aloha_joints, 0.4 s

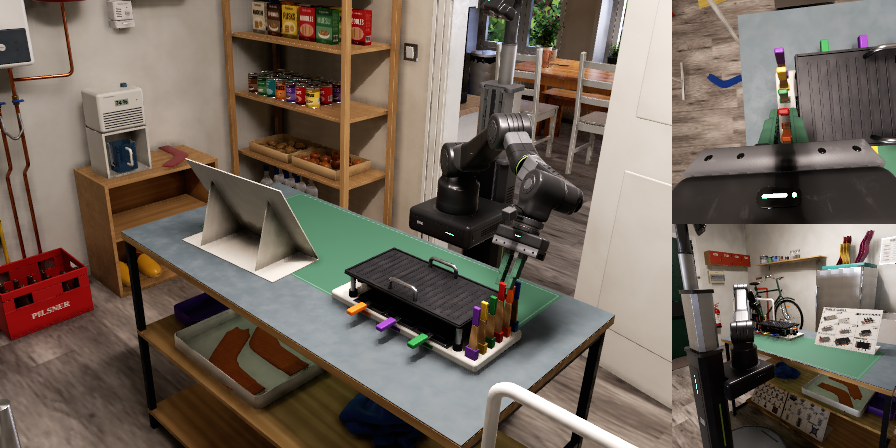R joints -52 68 22 -23 72 57, 666 554 181, 47 0 -88, 0 -100 0, 15. Torso joints 445. Base. Camera 1823 1180 875, -64 -65 -40, -71 70 1
[-0.916, 1.195, 0.390, -0.403, 1.261, 0.988, 0.14, 0.445, 0.000, 0.000, 0.000]

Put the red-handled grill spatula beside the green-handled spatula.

[-0.916, 1.198, 0.417, -0.406, 1.234, 1.001, 0.00, 0.445, 0.000, 0.000, 0.000]
